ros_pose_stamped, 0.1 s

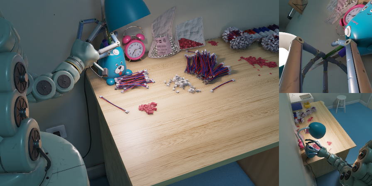R 507 -349 207, 62 -74 25, 75 65 6, 7, tips 0 -11 165, 41 -13 192, 5 7 165, -5 7 165, -18 -6 192. Camera -365 -125 634, 72 -27 -63, -36 -93 0
pose: {position: {x: 0.5069, y: -0.3487, z: 0.2074}, orientation: {x: 0.274, y: 0.548, z: -0.313, w: 0.725}}
gripper: {position: 0.0065}
thumb: {thumb_x: 0.0000, thumb_y: -0.0105, thumb_z: 0.1649}
index: {index_x: 0.0407, index_y: -0.0132, index_z: 0.1925}
middle: {middle_x: 0.0052, middle_y: 0.0071, middle_z: 0.1647}
ring: {ring_x: -0.0053, ring_y: 0.0073, ring_z: 0.1650}
little: {little_x: -0.0184, little_y: -0.0060, little_z: 0.1924}

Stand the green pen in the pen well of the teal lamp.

pose: {position: {x: 0.5068, y: -0.3488, z: 0.2075}, orientation: {x: 0.274, y: 0.548, z: -0.313, w: 0.726}}
gripper: {position: 0.0106}
thumb: {thumb_x: 0.0000, thumb_y: -0.0295, thumb_z: 0.1739}
index: {index_x: 0.0397, index_y: -0.0132, index_z: 0.1915}
middle: {middle_x: 0.0052, middle_y: 0.0061, middle_z: 0.1647}
ring: {ring_x: -0.0053, ring_y: 0.0063, ring_z: 0.1650}
little: {little_x: -0.0174, little_y: -0.0060, little_z: 0.1914}
